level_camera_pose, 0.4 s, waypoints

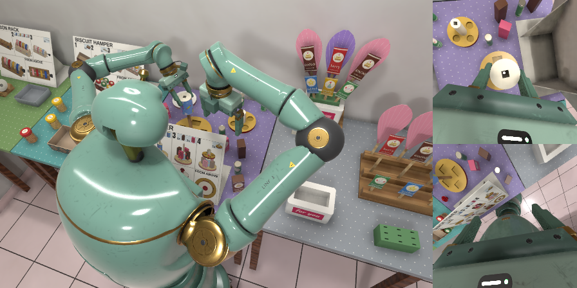R -23 620 557, 0 100 0, 75 0 -66, 110. L -182 817 868, 37 87 -32, -66 0 -76, 54. Base. Camera 1049, -5 79 61, 100 6 0
R494655389500600500575500434110 L454704467537587468434500424054 B500500500

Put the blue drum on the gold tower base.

L454727467537588469435500424045
